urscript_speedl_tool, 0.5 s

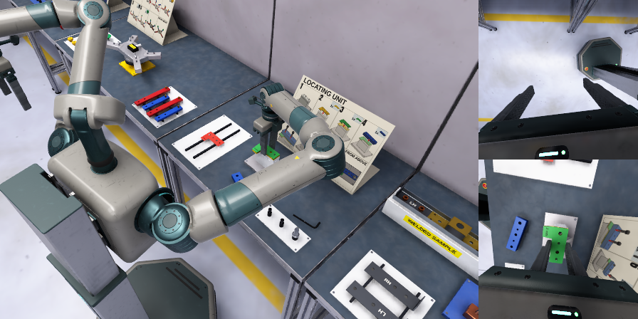R 110 967 951, 0 100 0, 75 0 67, 35. L -788 754 991, 0 100 0, 78 0 -63, 128. Base. Camera 1069, 0 73 68, 100 0 0

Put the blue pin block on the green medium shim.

speedl(in_tool([0.001, -0.001, -0.018, 0.00, 0.00, 0.00]), a=5) # right
rq_move(151) # right
speedl(in_tool([0.000, 0.000, 0.000, 0.00, 0.00, 0.00]), a=5) # left
rq_move(0) # left
set_base([0.000, 0.000, 0.000])
